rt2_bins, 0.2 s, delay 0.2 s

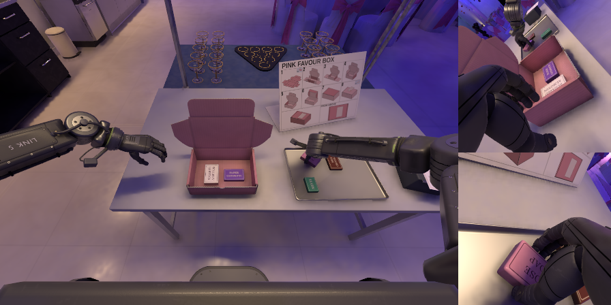R 565 -337 798, 0 0 -100, 74 -67 0, 41, tips 14 12 105, 18 65 105, 4 65 105, -11 64 103, -23 62 92. L 453 242 935, 3 -17 -98, -17 97 -18, 44, tips 13 -11 104, 17 -68 105, 4 -68 105, -10 -68 102, -23 -70 92. Base. Head 0 53. Camera 128 0 1413, 60 0 -80, 0 -100 0

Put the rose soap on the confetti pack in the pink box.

0 128 128 129 128 128 128 174 128 128 127 128 128 128 128 128 128 128 128 128 128 127 128 128 128 128 128 128 128 116 128 128 128 128 128 128 128 128 128 128 128 128 128 128 128 128 128 128 128 128
